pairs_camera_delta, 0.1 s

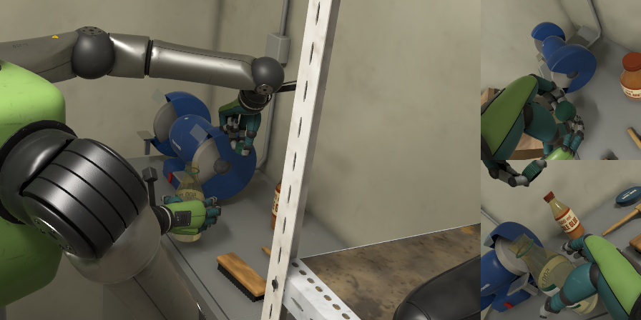R -116 95 1433, -7 -15 99, 99 8 8, 96, tips 15 -12 123, 21 103 125, 4 106 125, -13 104 121, -27 101 104. L 3 -27 1366, -11 91 39, 36 41 -84, 26, tips 15 -27 123, 24 -70 125, 6 -65 124, -10 -43 56, -22 -41 51. Camera 762, 11 -91 -40

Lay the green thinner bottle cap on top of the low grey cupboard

R: position x=+1 y=+10 z=-31 thumb thumb_x=+0 thumb_y=-1 thumb_z=+0 index index_x=+0 index_y=+3 index_z=-1 middle middle_x=+0 middle_y=+1 middle_z=+0 ring ring_x=+0 ring_y=+3 ring_z=+0 little little_x=-1 little_y=+3 little_z=-2 | L: position x=+6 y=+28 z=+11 rotation rx=-0.5 ry=+8.5 rz=+3.6 grip=-15 thumb thumb_x=+4 thumb_y=-32 thumb_z=-12 index index_x=-3 index_y=+22 index_z=-7 middle middle_x=+0 middle_y=+12 middle_z=-4 ring ring_x=+0 ring_y=+0 ring_z=+0 little little_x=+0 little_y=+0 little_z=+0
